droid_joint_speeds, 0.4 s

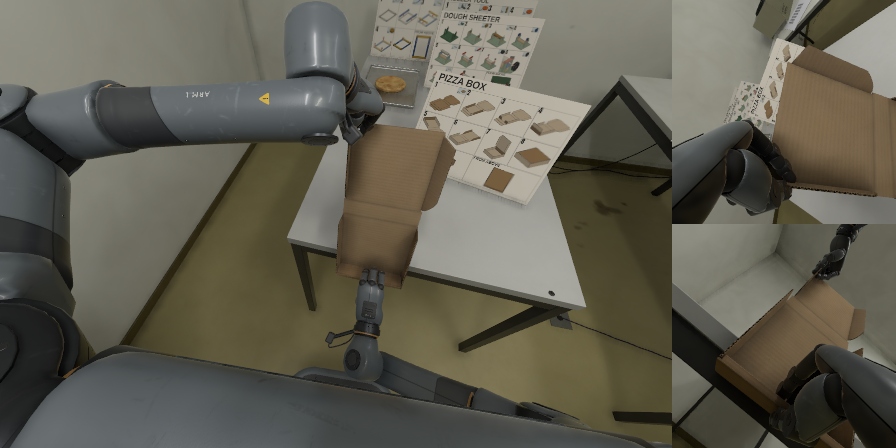R joints 8 22 -76 68 -91 -82 130, 431 -37 682, 87 -9 -49, 49 1 87, 4, tips 17 34 123, 24 55 125, 6 55 125, -13 54 120. L joints 74 60 -62 128 54 -75 33, 550 47 1054, 28 27 -92, -70 71 0, 0, tips 12 -43 122, 24 -51 123, 6 -45 63, -14 -43 56. Torso joints 617. Base. Camera 120 11 1361, 57 9 -82, 15 -99 0

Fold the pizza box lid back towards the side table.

[0.00, 0.00, 0.00, 0.00, 0.00, 0.00, 0.00, 1.00, 0.000, 0.000, 0.000, 0.000, 0.000, 0.000, 0.000, 0.000, 0.000, 0.000, 0.000, 0.000, 0.04, -0.18, -0.14, 0.02, -0.41, -0.41, 0.59, 1.00, 0.003, 0.000, 0.000, 0.000, 0.000, 0.000, 0.000, 0.000, 0.000, 0.000, 0.000, 0.000, 0.000, 0.000, 0.000, 0.000]
